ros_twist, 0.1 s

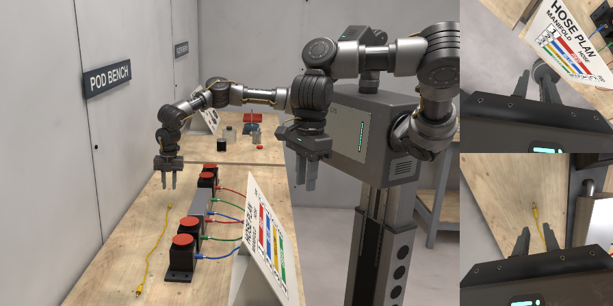R 624 -415 103, 2 -2 -100, -90 43 -3, 27. L 507 295 375, 0 0 -100, -2 -100 0, 28. Base. Camera 1024 963 733, -41 -85 -33, -90 43 0

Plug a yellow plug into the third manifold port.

right_twist: {linear: {x: 0.005, y: -0.015, z: -0.112}, angular: {x: 0.00, y: -0.03, z: -0.05}}
right_gripper: {position: 0.027}
left_twist: {linear: {x: 0.000, y: 0.000, z: 0.000}, angular: {x: 0.00, y: 0.00, z: 0.00}}
left_gripper: {position: 0.028}
cmd_vel: {linear: {x: 0.000, y: 0.000}, angular: {z: 0.00}}
